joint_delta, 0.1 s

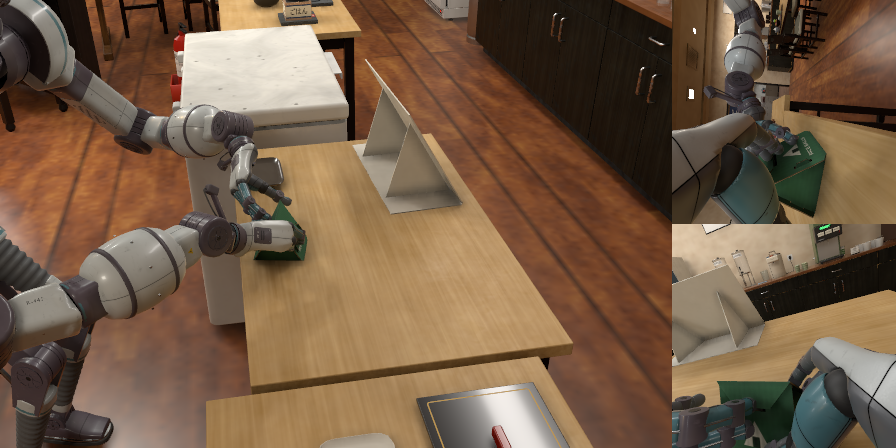R joints 76 45 -66 108 49 -33 73, 713 20 805, -8 74 -67, 99 11 0, 46, tips 22 13 153, 22 103 154, 9 56 79. L joints 42 41 -21 119 73 -47 -86, 683 119 828, 76 -24 -61, 17 97 -18, 119, tips 21 14 152, 30 -129 154, 6 -131 154. Torso joints 395. Base. Camera 1062 -1297 1674, -14 84 -52, 99 15 -3

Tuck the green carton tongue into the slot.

R500500499498501501498485t498509500i501489499m500500500 L513499495493495482527499t500500500i500500500m501504501 B500500500
